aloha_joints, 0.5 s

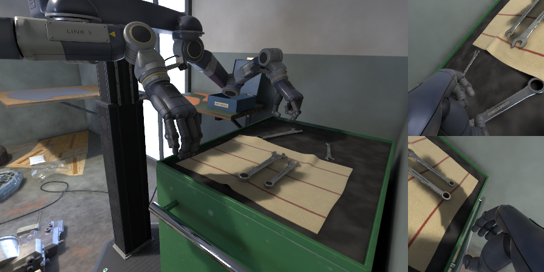R joints 55 89 -90 125 54 -78 73, 438 -165 1041, 0 0 -100, 100 0 0, 42, tips 15 18 124, 21 75 125, 4 75 125, -13 75 122, -28 78 110. L joints 73 60 -70 107 60 -79 5, 483 294 1022, 0 0 -100, -96 30 0, 20, tips 17 -22 107, 17 -71 108, 6 -44 74, -10 -40 66, -21 -39 59. Torso joints 630. Base. Camera 771 -475 1233, -61 71 -34, 75 66 3
[1.275, 1.039, -1.220, 1.868, 1.055, -1.372, 0.082, 0.21, 0.017, -0.022, 0.107, 0.017, -0.071, 0.108, 0.006, -0.044, 0.074, -0.010, -0.040, 0.066, -0.021, -0.039, 0.059, 0.966, 1.561, -1.572, 2.176, 0.945, -1.358, 1.280, 0.44, 0.015, 0.018, 0.124, 0.021, 0.075, 0.125, 0.004, 0.075, 0.125, -0.013, 0.075, 0.122, -0.028, 0.078, 0.110, 0.630, 0.000, 0.000, 0.000]

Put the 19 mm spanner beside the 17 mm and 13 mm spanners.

[1.344, 0.903, -1.340, 1.862, 0.934, -1.284, 0.031, 0.22, 0.017, -0.022, 0.107, 0.017, -0.071, 0.108, 0.006, -0.044, 0.074, -0.010, -0.040, 0.065, -0.021, -0.039, 0.059, 0.967, 1.561, -1.573, 2.176, 0.943, -1.357, 1.280, 0.44, 0.015, 0.018, 0.124, 0.021, 0.075, 0.125, 0.004, 0.075, 0.125, -0.012, 0.075, 0.122, -0.028, 0.078, 0.110, 0.630, 0.000, 0.000, 0.000]
